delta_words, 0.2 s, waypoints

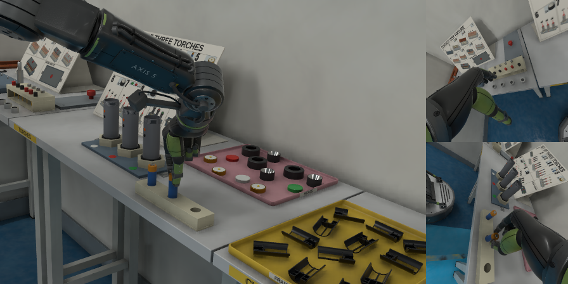R -49 353 874, 0 100 0, -29 0 96, 6, tips 15 31 124, 16 60 125, 6 44 74, -10 40 65, -21 39 59. L -674 240 1439, 1 100 0, -47 0 -88, 96, tips 15 12 123, 21 -106 124, 4 -106 125, -13 -107 122, -28 -104 102. Base. Camera 422, 2 31 95, 100 -7 0

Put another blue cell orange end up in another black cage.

R up 26 away 1 close 6t501512496i502489497m500500497r500500497l501500498 L right 0 tipaway 0
